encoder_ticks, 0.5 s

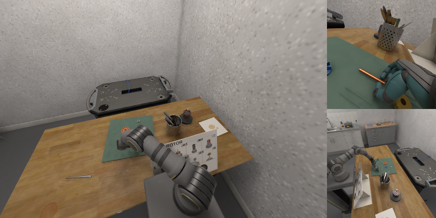R joints -36 71 3 77 125 -64 3, 490 157 12, 42 -10 -90, -12 -99 6, 5, tips 15 27 91, 15 52 91, 5 36 62. Torso joints 592. Base. Camera 17 135 816, 67 -21 -71, -30 -95 0
1636,2858,2084,2924,3469,1324,2081,5,15,27,91,15,52,91,5,36,62,592,0,0,2048

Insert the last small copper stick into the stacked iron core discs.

1636,2849,2083,2939,3463,1336,2087,0,15,33,91,16,43,92,5,37,62,592,0,0,2048
